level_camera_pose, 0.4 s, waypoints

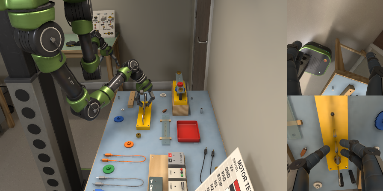R -35 767 1193, -3 100 -2, -100 -3 8, 20, tips 0 -19 145, 12 17 146, -12 18 147. L -296 737 1673, -1 100 -1, 96 1 26, 126, tips 0 75 145, 12 -74 147, -12 -74 147. Base. Camera 851, -3 51 86, 100 5 0
R491692548497600498400497508020t500500500i500500500m500500500 L426684668499600499596501526126t500500500i500500500m500500500 B500500500

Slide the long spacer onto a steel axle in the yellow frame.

R491687548497600498400497508020 L426679668499600500596501526126
